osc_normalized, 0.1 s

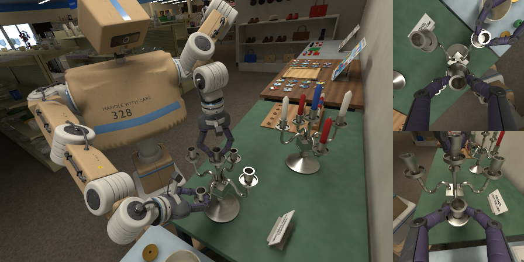R 480 57 180, -31 78 -54, 93 37 0, 24, tips 0 -22 146, 0 19 146. L 425 155 262, 0 -1 -100, -33 -94 1, 22, tips 0 19 145, 0 -20 146. Base. Camera 833 -74 637, -78 33 -53, 45 88 -12

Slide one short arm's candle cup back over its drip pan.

[0.000, 0.000, 0.000, 0.000, 0.000, 0.000, 0.85, 0.000, 0.000, 0.000, 0.000, 0.000, 0.000, 0.000, 0.000, 0.000, 0.000, 0.000, -0.010, 0.88, 0.000, 0.000, 0.000, 0.000, 0.000, 0.000, 0.000, 0.000, 0.000]
